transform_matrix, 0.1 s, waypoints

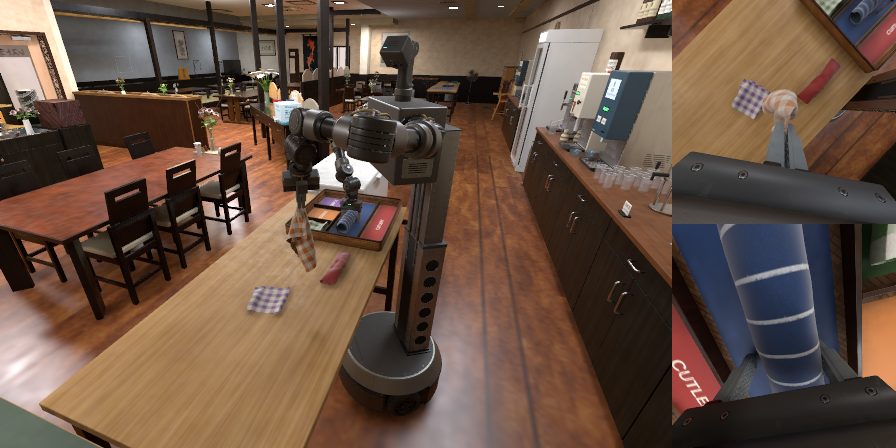R 141 -364 23, 0 0 -100, 84 -54 0, 79. L 471 239 406, 0 -31 -95, -100 1 0, 2. Base. Camera 567 1246 841, -19 -87 -45, -98 21 0
right matrix: 0.541 0.841 -0.004 0.141 0.841 -0.541 0.000 -0.364 -0.002 -0.004 -1.000 0.023; gripper: 0.079
left matrix: -0.004 -1.000 -0.005 0.471 -0.951 0.005 -0.310 0.239 0.310 0.003 -0.951 0.406; gripper: 0.002
base: 0.000 0.000 0.000

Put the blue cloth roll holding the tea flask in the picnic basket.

right matrix: 0.548 0.836 -0.001 0.140 0.836 -0.548 0.001 -0.364 0.000 -0.001 -1.000 0.037
left matrix: -0.005 -1.000 -0.005 0.471 -0.950 0.006 -0.311 0.239 0.311 0.003 -0.950 0.406; gripper: 0.000
base: 0.001 0.000 0.000
